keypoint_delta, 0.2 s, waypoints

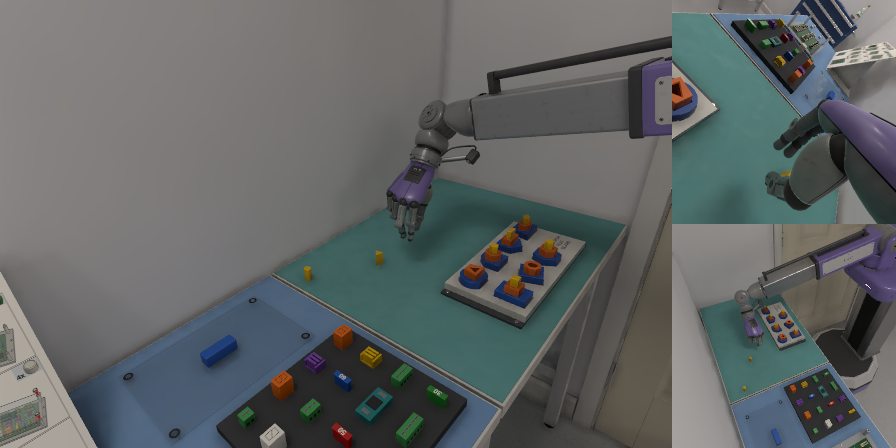R 132 441 778, -7 100 4, -58 0 -81, 26, tips 15 27 121, 23 68 123, 6 68 123, -9 31 78, -18 32 70. Base. Camera 1272, -3 47 88, 100 6 0

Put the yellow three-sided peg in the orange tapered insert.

R456510507492499511490499501t500500500i500500499m500500500r500500499l500501501 B500500500
